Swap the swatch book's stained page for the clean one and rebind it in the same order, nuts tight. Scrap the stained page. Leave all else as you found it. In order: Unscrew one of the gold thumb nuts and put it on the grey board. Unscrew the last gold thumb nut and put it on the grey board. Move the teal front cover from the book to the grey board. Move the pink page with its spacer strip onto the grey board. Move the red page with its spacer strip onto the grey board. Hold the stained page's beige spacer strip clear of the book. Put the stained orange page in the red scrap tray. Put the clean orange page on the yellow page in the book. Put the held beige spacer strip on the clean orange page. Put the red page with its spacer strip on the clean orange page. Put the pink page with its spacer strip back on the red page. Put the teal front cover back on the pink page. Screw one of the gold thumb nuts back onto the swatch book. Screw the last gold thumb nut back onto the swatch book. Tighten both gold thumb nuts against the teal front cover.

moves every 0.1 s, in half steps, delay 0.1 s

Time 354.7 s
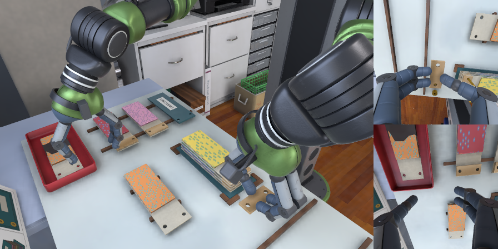C537 R453588354500600500581500559072t500455645i512544646m488544647e509520440 L528584317502600498441502580014t500516629i512485631m488485631e586534376

R589500451
R589500451
R589500451
R584502455
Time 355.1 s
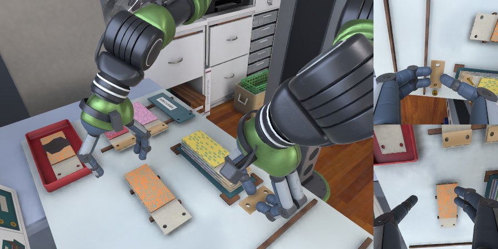C537 R469588345500600500581500559072t500455645i512544646m488544647e515519436 L528584317502600498441502580014t500516629i512484631m488484631e586534376

R574504459500500500500
R557516470
R540530481
R520534492
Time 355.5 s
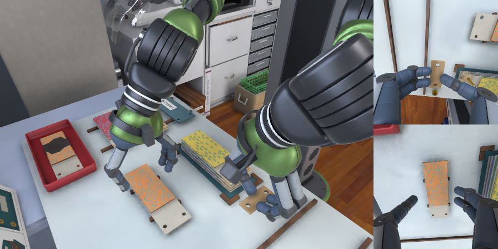C537 R481591338500600500581500559072t500455645i512544646m488544647e520516430 L528584317502600498441502580014t500516629i512484631m488484631e586534376

R507532499
R501520501
hold
hold
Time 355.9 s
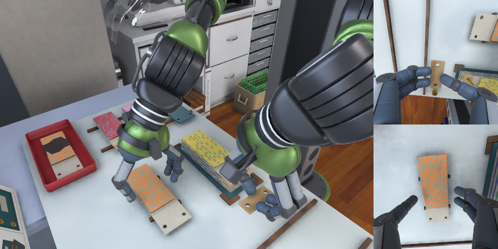C537 R483596337500600500581500559072t500455645i512544646m488544647e520513427 L528584317502600498441502580014t500516629i512484631m488484631e586534376

hold
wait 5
R501504504
R501510504
R501516504
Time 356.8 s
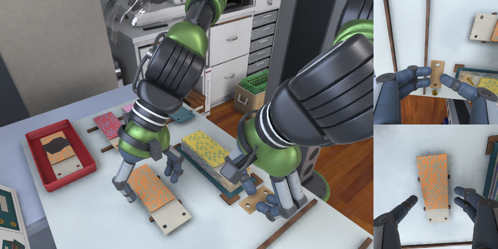C537 R483597337500600500581500559072t500455645i512544646m488544647e520513427 L528584317502600498441502580014t500516629i512484631m488484631e586534376

R501516504
R501516504
R500514503
hold
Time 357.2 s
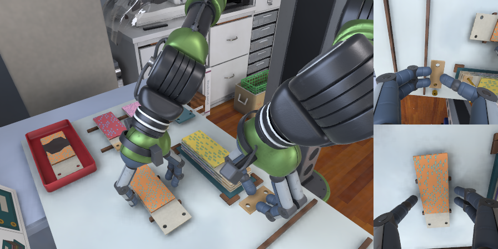C537 R483600338500600500581500559072t500455645i512544646m488544647e520512425 L528584317502600498441502580014t500516629i512484631m488484631e586534376

R501502504
hold
hold
hold
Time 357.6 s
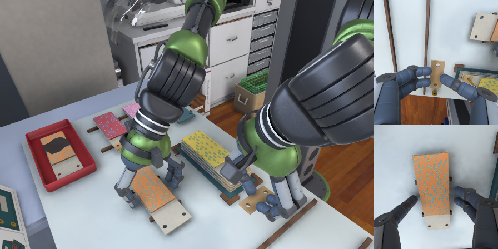C537 R483601338500600500581500559072t500455645i512544646m488544647e520511425 L528584317502600498441502580014t500516629i512484631m488484631e586534376

Rt500509500i500491500m500492500
Rt500502500i500498500m500498500
Rt500506500i500495500m500495500
Rt500505500i500495500m500495500
hold
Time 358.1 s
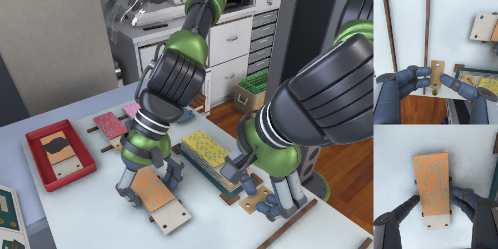C537 R483601338500600500581500559063t500460645i512540646m488540647e520511425 L528584317502600498441502580014t500516629i512484631m488484631e586534376

Rt500504500i500495500m500495500
Ri500499500m500498500
Rt500506499i500496499m500496499
Rt500507499
Rt500508499i500495500m500495500
Ri500495500m500495500
hold
Rt500506499i500494499m500494499
hold
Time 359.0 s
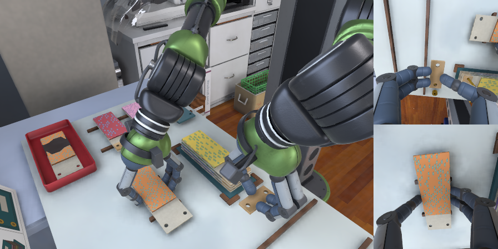C537 R483601338500600500581500559054t500465645i512535646m488536647e520511425 L528584317502600498441502580014t500516629i512484631m488484631e586534376

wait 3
R500492503
R500486503
R500480503
R500474503
R500468503
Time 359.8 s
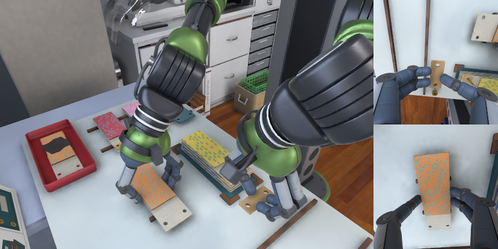C537 R483599338500600500581500559054t500465645i512535646m488535647e520512426 L528584317502600498441502580014t500516629i512484631m488484631e586534376

R500464503
R501460504
R501456504
R503450506
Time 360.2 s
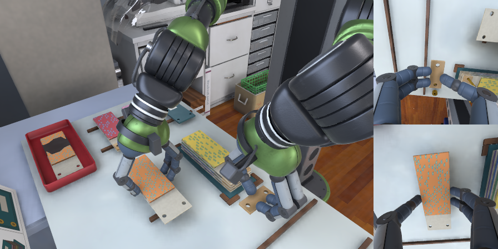C537 R483593338500600500581500559053t500465645i512535646m488535647e521515428 L528584317502600498441502580014t500516629i512484631m488484631e586534376

R506448509
R514448514
R524454519
R532466527
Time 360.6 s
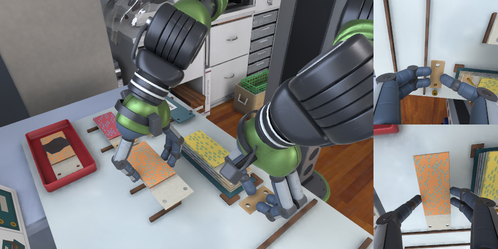C537 R484584339500600500581500559053t500465645i512535646m488535647e522518432 L528584317502600498441502580014t500516629i512484631m488484631e586534376

R539476532 Li500502500m500503498
R545488535
R547494535
R545498535
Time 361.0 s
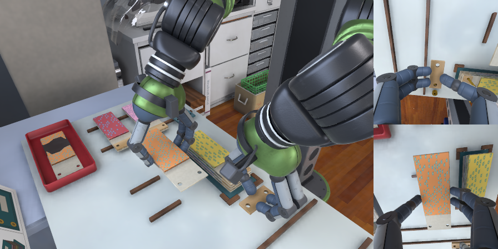C537 R491580344500600500581500559053t500465645i512535646m488535647e526523438 L528584317502600498441502580014t500515629i512484631m488484631e586534376

R545498535
R545498535
R546498533
R546498533
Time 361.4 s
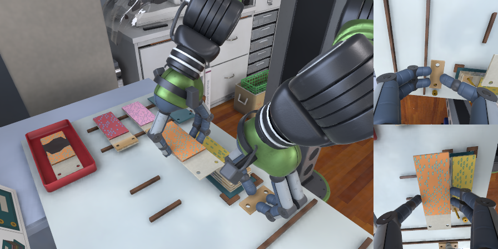C537 R499580350500600500581500559053t500465645i512535646m488535647e530527445 L528584317502600498441502580014t500515629i512484631m488484631e586534376

R546498533
R543500533501498499500
R539500532
R535500527
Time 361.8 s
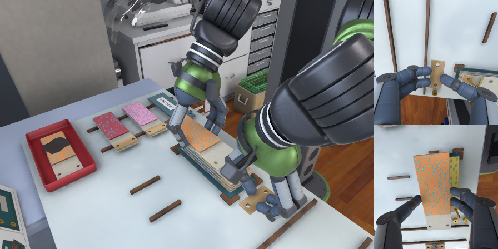C537 R507580356500600500581500559053t500465645i512535646m488535647e533531451 L528584317502600498441502580014t500515629i512484631m488484631e586534376

R532500525500500500500
R525500520
R522504517
R514506512
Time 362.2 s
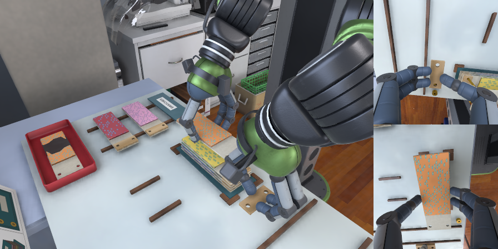C537 R512580360500600500581500559053t500465645i512535646m488535647e535533455 L528584317502600498441502580014t500515629i512484631m488484631e586534375

R507510507
hold
hold
hold
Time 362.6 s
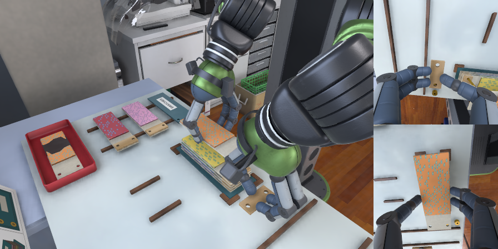C537 R514582361500600500581500559053t500465645i512535646m488535647e536533457 L528584317502600498441502580014t500515629i512484631m488484631e586534375

hold
hold
hold
R500500503
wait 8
R500500500
R501504499
R503504497
